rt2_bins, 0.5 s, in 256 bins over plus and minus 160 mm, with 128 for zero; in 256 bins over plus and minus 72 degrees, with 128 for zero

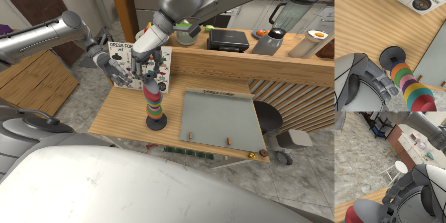R 405 184 373, 1 4 -100, -68 73 2, 27, tips 15 30 136, 26 72 137, 7 75 138, -11 43 72. L 431 315 300, -35 -93 -10, -7 -8 99, 27, tips 14 -24 135, 25 -68 137, 7 -66 137, -11 -43 72. Base. Camera 120 25 655, 49 16 -86, 31 -95 0

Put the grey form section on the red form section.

0 129 128 125 128 128 128 225 128 128 128 128 128 128 128 128 128 128 128 128 128 128 128 128 128 128 189 128 128 128 128 128 128 128 128 128 128 128 128 128 128 128
